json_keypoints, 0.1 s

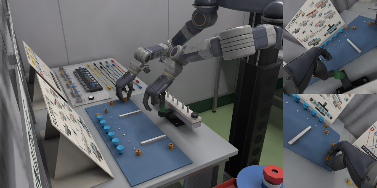R 524 -253 19, 0 -1 -100, 100 0 0, 7, tips 14 34 124, 23 57 125, 6 55 125, -10 43 55, -22 42 51. L 490 6 91, 0 1 -100, -100 1 0, 38, tips 9 -22 123, 23 -75 125, 7 -76 125, -10 -40 66, -21 -39 60. Base. Camera 947 847 625, -38 -81 -45, -90 44 -3
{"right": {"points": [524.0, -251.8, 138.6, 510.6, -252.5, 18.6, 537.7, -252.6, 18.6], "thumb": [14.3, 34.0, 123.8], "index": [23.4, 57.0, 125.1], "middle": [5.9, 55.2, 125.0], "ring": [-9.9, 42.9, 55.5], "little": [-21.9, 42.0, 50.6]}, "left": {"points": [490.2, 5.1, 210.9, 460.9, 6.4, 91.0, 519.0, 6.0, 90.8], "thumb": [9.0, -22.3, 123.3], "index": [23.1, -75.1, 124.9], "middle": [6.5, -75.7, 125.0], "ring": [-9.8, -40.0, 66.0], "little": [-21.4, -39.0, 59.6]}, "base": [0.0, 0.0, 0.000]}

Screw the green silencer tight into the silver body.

{"right": {"points": [523.9, -252.7, 139.3, 514.1, -253.3, 19.2, 534.1, -253.3, 19.3], "thumb": [14.8, 42.4, 121.4], "index": [23.0, 52.5, 123.3], "middle": [5.7, 51.8, 123.7], "ring": [-10.1, 42.7, 55.6], "little": [-21.4, 41.5, 50.9]}, "left": {"points": [488.6, -8.0, 211.4, 460.6, -7.1, 91.5, 516.2, -7.4, 91.4], "thumb": [17.8, -25.1, 123.8], "index": [23.2, -75.5, 124.9], "middle": [6.5, -76.4, 124.9], "ring": [-9.8, -39.9, 65.9], "little": [-20.7, -39.2, 59.1]}, "base": [0.0, -0.1, -0.001]}
